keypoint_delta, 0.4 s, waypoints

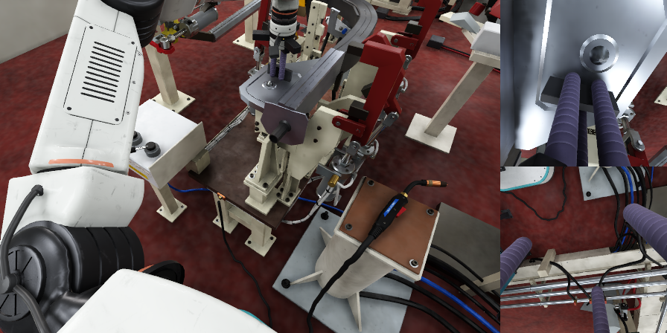R 503 333 49, 0 100 0, -4 0 100, 116. L 84 470 701, 0 100 0, -100 0 8, 18. Camera 1437, 0 80 60, 100 0 0

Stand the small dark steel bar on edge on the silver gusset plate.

R500500500 L501505500517501498481500501
